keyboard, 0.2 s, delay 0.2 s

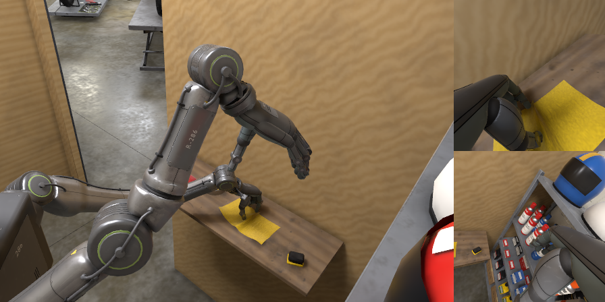R 104 451 575, 0 100 0, 100 0 10, 114, tips 18 -13 147, 25 124 148, 5 125 149, -15 125 145, -33 123 122. L 157 1056 1024, 8 99 -10, -77 -1 -64, 32, tips 18 -21 148, 18 -90 149, 7 -52 88, -12 -48 79, -25 -47 71. Camera 1081, 3 59 81, 100 -6 0

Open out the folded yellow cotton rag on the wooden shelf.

L> s1
